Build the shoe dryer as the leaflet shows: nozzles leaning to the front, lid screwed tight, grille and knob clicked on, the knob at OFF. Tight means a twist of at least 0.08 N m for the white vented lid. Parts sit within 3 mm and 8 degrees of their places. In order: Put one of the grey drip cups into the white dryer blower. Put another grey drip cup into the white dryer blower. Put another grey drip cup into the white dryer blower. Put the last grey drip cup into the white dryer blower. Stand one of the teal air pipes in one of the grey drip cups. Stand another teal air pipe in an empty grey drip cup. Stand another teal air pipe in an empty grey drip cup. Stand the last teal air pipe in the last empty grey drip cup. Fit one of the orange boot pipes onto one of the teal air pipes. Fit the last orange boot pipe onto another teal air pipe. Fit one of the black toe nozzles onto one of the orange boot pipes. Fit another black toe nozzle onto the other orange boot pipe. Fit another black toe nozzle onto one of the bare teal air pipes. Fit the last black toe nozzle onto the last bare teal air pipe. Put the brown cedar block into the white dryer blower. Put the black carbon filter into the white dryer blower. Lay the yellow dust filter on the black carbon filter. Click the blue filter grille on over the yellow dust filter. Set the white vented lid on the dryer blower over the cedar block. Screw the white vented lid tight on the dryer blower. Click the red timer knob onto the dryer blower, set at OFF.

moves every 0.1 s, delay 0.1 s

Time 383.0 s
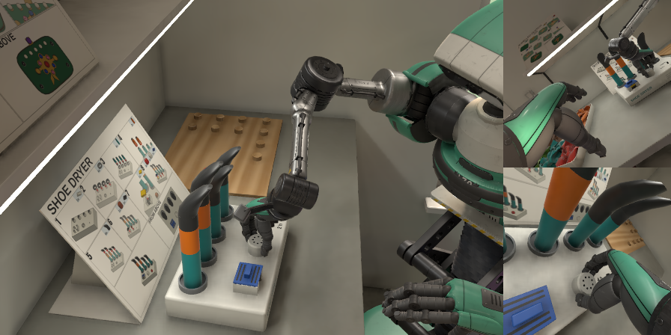C533 R504683459499600500452500588038t515520624i523573625m506573625r490543556l478542551e536617517 L562651379441579519575562476096t515512623i521394624m504394625r487393622l472396602e667681386

R500500501500502500500
Re501497498
hold
R500500500500500500500
Rt506514497m499494498
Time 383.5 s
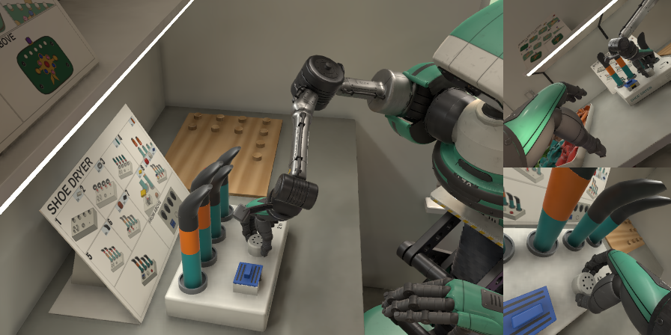C533 R504683459499600500453500588038t515520624i523573625m506573625r490543556l478542551e537616517 L562652379441579519575562476096t515512623i521394624m504394625r487393622l472396602e667682386

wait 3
Rt503508499i500496500m500496499
Rt501501500i500499500m500499500
Rt500499500i500501500m500501500
Rt500499500i500502500m500502500
Rt501498500i500502500m500502500
